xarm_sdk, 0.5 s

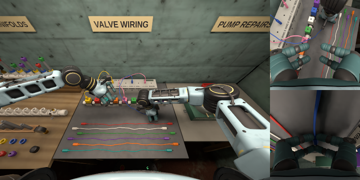R 406 -140 1, -6 -42 -90, 99 -15 0, 3, tips 18 -9 107, 19 10 107, -19 6 110, -19 -6 111. L 435 114 189, 16 -57 -81, -97 -26 0, 23, tips 19 20 109, 19 -19 109, -19 -19 109, -19 19 109. Base. Head 0 49. Camera 131 1 590, 66 0 -75, 0 -100 0
right.set_servo_cartesian([405.9, -139.7, 1.3, 179.7, 25.4, 81.2])
right.set_gripper_position(24)
right.move_thumb(18.3, -9.3, 107.4)
right.move_index(18.6, 10.1, 107.2)
right.move_middle(-18.6, 5.6, 110.5)
right.move_ring(-18.6, -6.2, 111.1)
left.set_servo_cartesian([434.6, 113.7, 189.2, -179.8, -36.1, -75.0])
left.set_gripper_position(174)
left.move_thumb(18.5, 19.6, 109.1)
left.move_index(18.6, -19.5, 109.3)
left.move_middle(-18.6, -19.2, 109.2)
left.move_ring(-18.6, 19.0, 108.8)
base.move(0.0, 0.0, 0.0)
head.move(-0.1, 48.7)

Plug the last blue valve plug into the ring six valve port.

right.set_servo_cartesian([404.9, -140.9, -2.7, 179.9, 25.9, 81.4])
right.set_gripper_position(0)
right.move_thumb(18.3, 5.8, 94.3)
right.move_index(18.6, -12.0, 85.1)
right.move_middle(-18.6, -18.4, 81.3)
right.move_ring(-18.6, 17.9, 80.7)
left.set_servo_cartesian([435.0, 113.6, 189.1, -179.8, -36.1, -74.9])
left.move_thumb(18.5, 19.4, 109.0)
left.move_index(18.6, -19.7, 109.4)
left.move_middle(-18.6, -18.8, 109.2)
left.move_ring(-18.6, 19.2, 108.9)
